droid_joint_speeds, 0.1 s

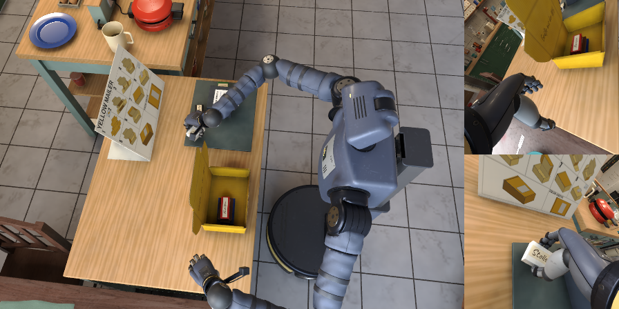R joints 73 33 -86 85 39 -81 90, 644 -193 913, 0 1 -100, 85 -53 0, 42, tips 15 17 124, 24 74 126, 6 75 125, -10 41 58, -21 40 52. L joints 18 66 -4 101 90 -78 -35, 484 394 1002, 0 0 -100, -67 74 0, 80, tips 15 1 125, 21 -94 125, 4 -94 126, -13 -95 122, -27 -96 107. Torso joints 731. Base. Camera 353 550 2304, 8 -42 -90, -99 -12 -3

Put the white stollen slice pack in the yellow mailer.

[0.01, 0.00, 0.02, 0.00, 0.01, -0.02, -0.02, 0.71, 0.000, 0.000, 0.000, 0.000, 0.000, 0.000, 0.000, 0.000, 0.000, 0.000, 0.000, 0.000, -0.004, 0.010, -0.011, 0.01, 0.00, -0.01, 0.00, 0.00, 0.00, 0.00, 0.17, 0.000, 0.000, 0.000, 0.000, 0.000, 0.000, 0.000, 0.000, 0.000, 0.000, 0.000, 0.000, 0.000, 0.000, 0.000, 0.000, 0.000, 0.000, 0.00]
